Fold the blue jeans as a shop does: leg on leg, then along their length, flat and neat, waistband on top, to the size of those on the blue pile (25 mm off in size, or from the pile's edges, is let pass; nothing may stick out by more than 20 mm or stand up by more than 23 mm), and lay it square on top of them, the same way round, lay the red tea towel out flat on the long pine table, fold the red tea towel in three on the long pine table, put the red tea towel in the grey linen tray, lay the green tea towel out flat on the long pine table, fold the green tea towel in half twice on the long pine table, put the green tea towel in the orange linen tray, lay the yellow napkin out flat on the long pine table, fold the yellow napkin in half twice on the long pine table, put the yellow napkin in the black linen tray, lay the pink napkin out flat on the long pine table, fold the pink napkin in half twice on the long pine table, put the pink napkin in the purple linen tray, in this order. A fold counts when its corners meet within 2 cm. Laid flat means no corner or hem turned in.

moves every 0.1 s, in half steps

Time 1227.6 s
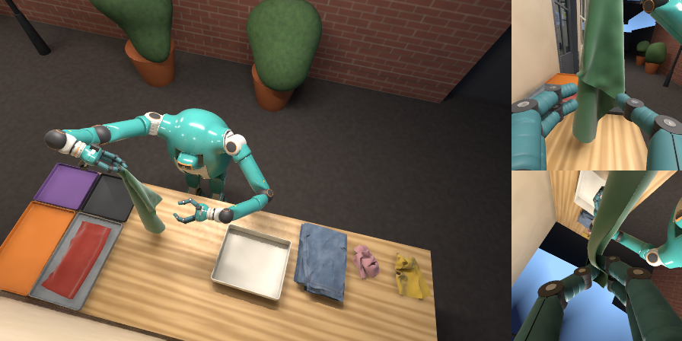C561 R384748387580558484486545588000t500496645i512501647m488503647e337772443 L428824374402509516516500599047t500532645i512468646m488468646e535854408

hold
hold
hold
hold
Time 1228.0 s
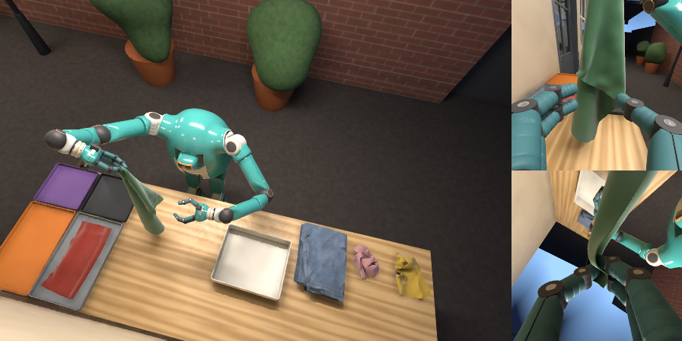C561 R384748387580558484486545588000t500496645i512501647m488503647e337772443 L428824374402509516516500599047t500532645i512468646m488468646e535854408

hold
hold
hold
hold
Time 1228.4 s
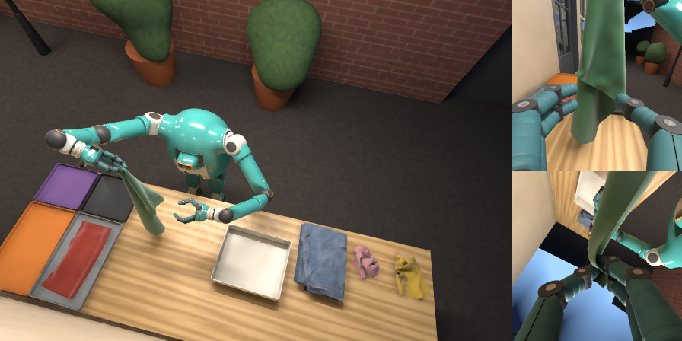C561 R384748387580558484486545588000t500496645i512501647m488503647e337772443 L428824374402509516516500599047t500532645i512468646m488468646e535854408

hold
hold
hold
hold
hold
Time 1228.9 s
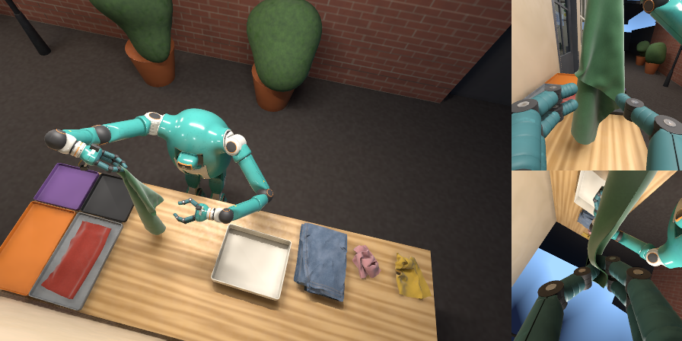C561 R384748387580558484486545588000t500496645i512501647m488503647e337772443 L428824374402509516516500599047t500532645i512468646m488468646e535854408

hold
hold
hold
hold
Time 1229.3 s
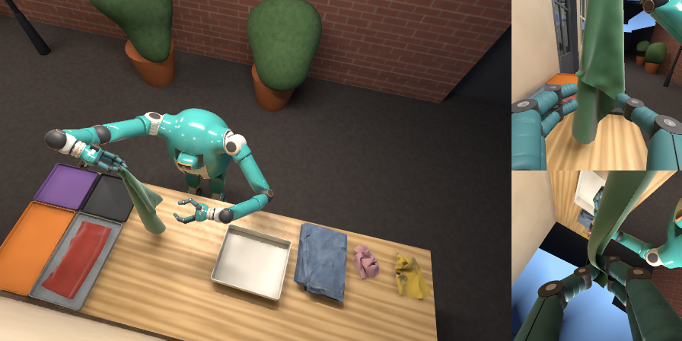C561 R384748387580558484486545588000t500496645i512501647m488503647e337772443 L428824374402509516516500599047t500532645i512468646m488468646e535854408

hold
hold
hold
hold
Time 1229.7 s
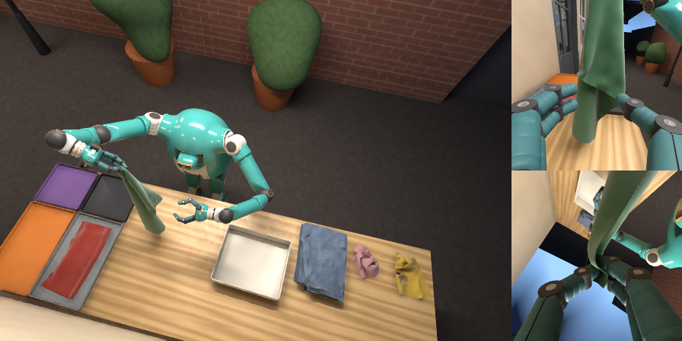C561 R384748387580558484486545588000t500496645i512501647m488503647e337772443 L428824374402509516516500599047t500532645i512468646m488468646e535854408

hold
hold
hold
R500500502498498500500 L497500497500504502500
R500500502496498501500 L495500495500506502500t500495499i500504500m500503500
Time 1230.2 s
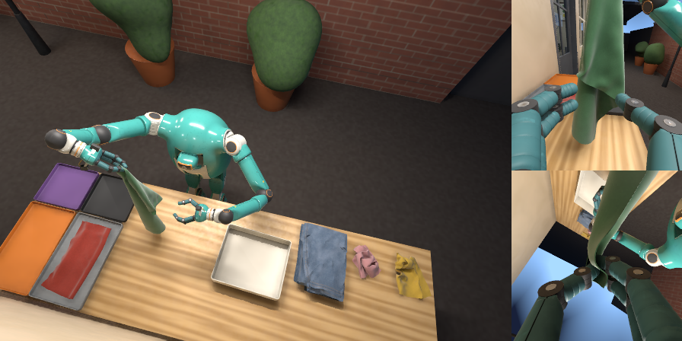C561 R384748387580558484485545588000t500496645i512501647m488503647e337772443 L427824373402508518518500598047t500532645i512468646m488468646e534854407

R499500502494498501500 L492500492500510500500t500498500i500503500
R499500502494498502500 L487502489500514500500t500495499i500504499m500504499
R500500502492498502500 L484502488500520502500t500501500i500500501m500500501
R501500502490496503500 L484502486501522502500i500499500
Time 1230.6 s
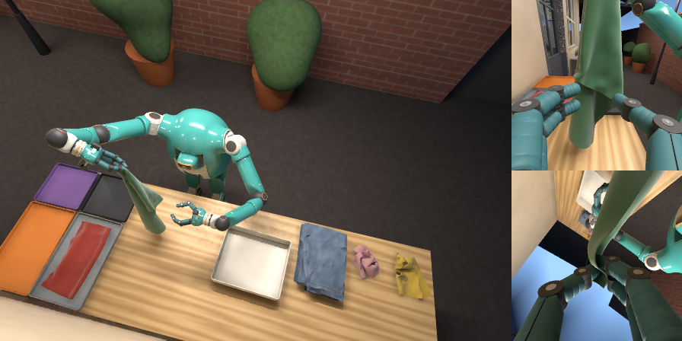C561 R384748387580558482483550585000t500496645i512501647m488503647e336773444 L425824371405507529529500596041t500529645i512471647m488471646e527854403

R499500504490496503500 L481500484501522502500t500502501m500499501
R499500504490496503500 L480500485501522502500
R499500504490496502500 L480500485500522502500
R501500504490496501500 L480500485500522502500
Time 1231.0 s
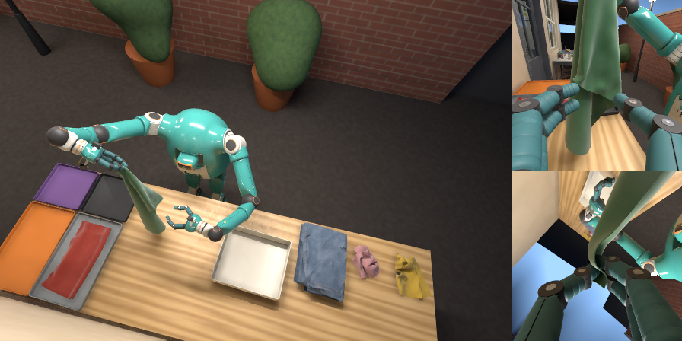C561 R384748388579558480480556581000t500496645i512501647m488503647e334773444 L421824368411505545545500589043t500530646i512470646m488470647e515852397

R501500506490496501500 L480502485500522502500
R501500506490496502500 L480502487500520502500
R501500504490496503500 L484500488501518502500
R501500504492496502500 L487500489502516499500i500501500
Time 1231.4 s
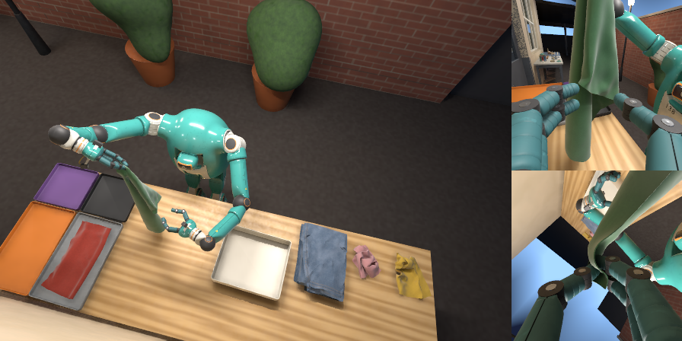C561 R384748389579557478477561576000t500496645i512501647m488503647e332775445 L417824365418504558558501582043t500530646i512470646m488470647e503847392

L490502492502512499500
R500498502498498500500 L492500494500508500500
R501500502498498501500
hold
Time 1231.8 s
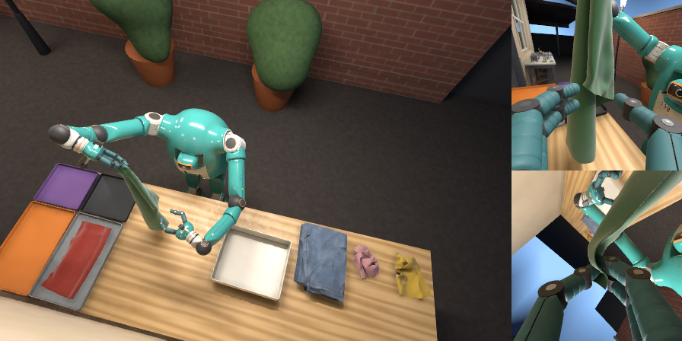C561 R384748389579557478475562574000t500496645i512501647m488503647e332775445 L416824364422503562562500578043t500530646i512471646m488470647e497844391

R500500500
hold
hold
hold
hold
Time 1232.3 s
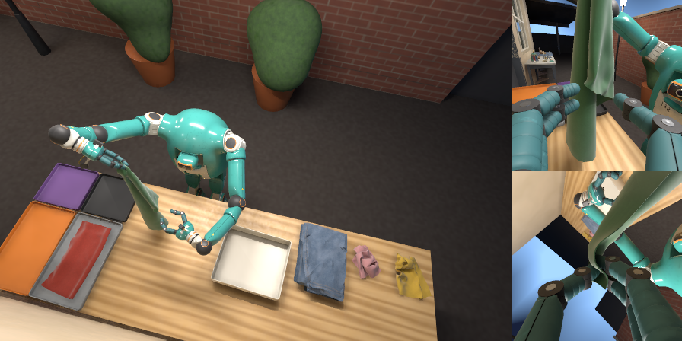C561 R384748389579557478475562574000t500496645i512501647m488503647e332775445 L416824364422504562562500579043t500530646i512471646m488470647e497844391

hold
hold
hold
hold
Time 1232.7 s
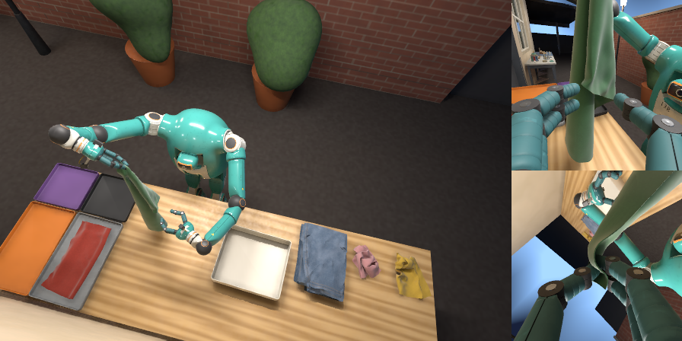C561 R384748389579557478475562574000t500496645i512501647m488503647e332775445 L416824364422504562562500579043t500530646i512471646m488470647e497844391

hold
hold
hold
hold
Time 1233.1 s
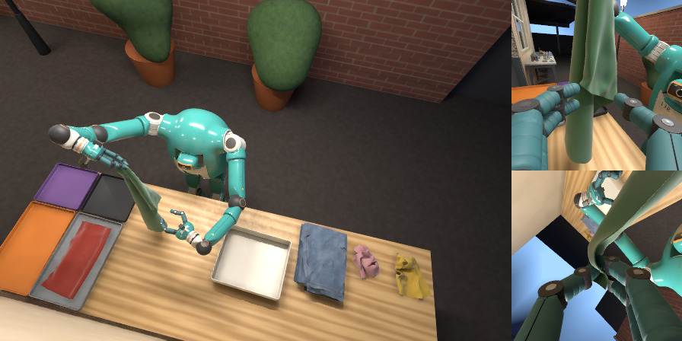C561 R384748389579557478475562574000t500496645i512501647m488503647e332775445 L416824364421504562562500579043t500530646i512471646m488470647e497844391

hold
hold
hold
hold
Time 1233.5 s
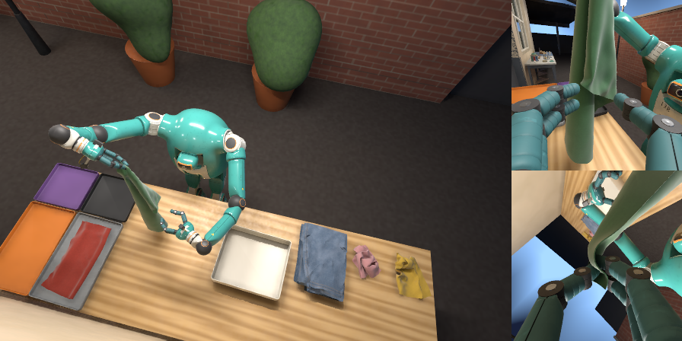C561 R384748389579557478475562574000t500496645i512501647m488503647e332775445 L416824364421504562562500579043t500530646i512471646m488470647e497844391

hold
hold
hold
hold
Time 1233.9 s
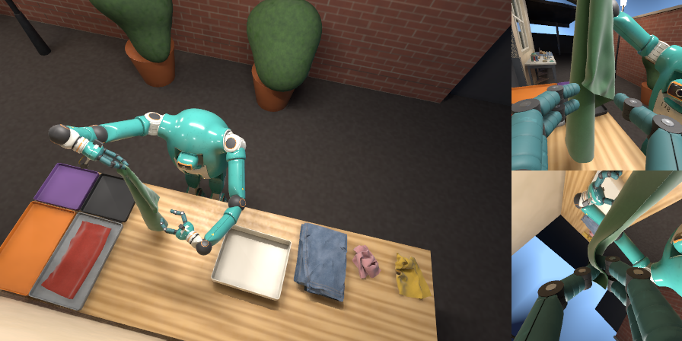C561 R384748389579557478475562574000t500496645i512501647m488503647e332775445 L416824364422504562562500579043t500530646i512471646m488470647e497844391

hold
hold
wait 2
L495500497t500495500i500504500m500506500
L488498495500502500500
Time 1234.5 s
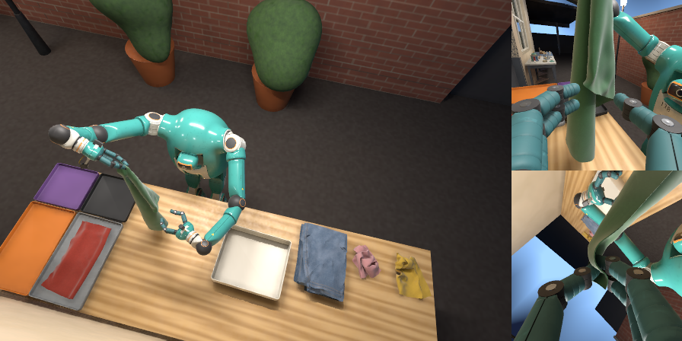C561 R384748389579557478475562574000t500496645i512501647m488503647e332775445 L415824364421504562562500579041t500529646i512472646m488471647e497843391

L482496494500504500500t500495500i500504500m500506500
L476494496500504500500t500499499i500501500m500502499
L472494497500504500500t500494498i500504499m500505498
L469494500500506500500t500498500i500502500m500501500
